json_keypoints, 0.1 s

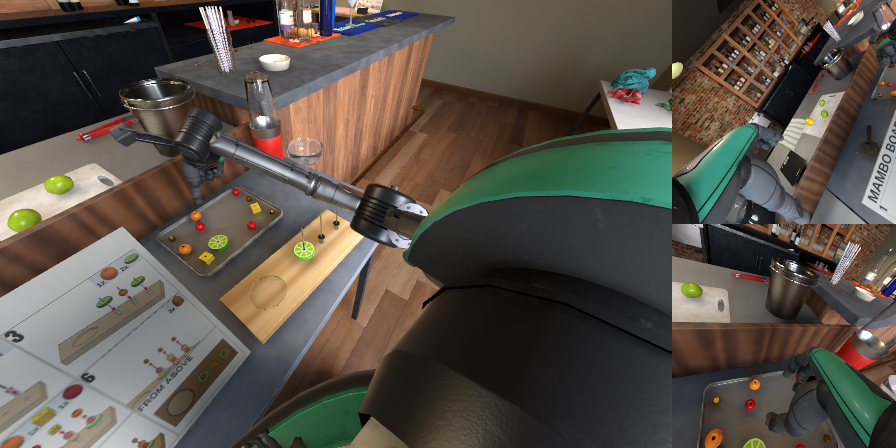R 616 -126 134, 14 25 -96, 91 -42 2, 37, tips 15 11 125, 15 82 125, 6 44 74, -10 40 66, -22 39 59. L 320 422 454, 35 10 -93, -91 28 -31, 96, tips 15 12 123, 21 -106 124, 4 -106 125, -13 -107 122, -28 -104 102. Base. Head -43 46. Camera 79 -55 508, 48 -47 -74, -68 -73 3
{"right": {"points": [598.9, -156.6, 249.3, 589.8, -114.2, 133.8, 641.4, -138.1, 135.0], "thumb": [15.2, 11.0, 124.5], "index": [14.9, 82.1, 125.3], "middle": [6.5, 43.5, 73.9], "ring": [-9.6, 40.2, 65.9], "little": [-21.6, 38.8, 59.3]}, "left": {"points": [278.8, 409.8, 565.7, 267.5, 438.4, 436.0, 373.1, 406.2, 471.6], "thumb": [15.1, 12.0, 123.1], "index": [21.1, -105.7, 124.2], "middle": [4.0, -106.2, 125.3], "ring": [-12.5, -106.9, 121.5], "little": [-28.1, -104.4, 102.2]}, "base": [0.0, 0.0, 0.000], "head": [-0.746, 0.798]}

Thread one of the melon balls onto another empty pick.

{"right": {"points": [622.8, -143.9, 236.3, 620.5, -97.8, 122.0, 667.9, -129.6, 122.4], "thumb": [15.3, 10.2, 124.5], "index": [14.9, 82.9, 125.2], "middle": [6.5, 43.6, 73.7], "ring": [-9.6, 40.3, 65.3], "little": [-21.5, 38.6, 58.9]}, "left": {"points": [278.5, 409.9, 565.7, 267.3, 438.4, 436.0, 372.9, 406.1, 471.7]}, "base": [0.1, 0.2, 0.000]}
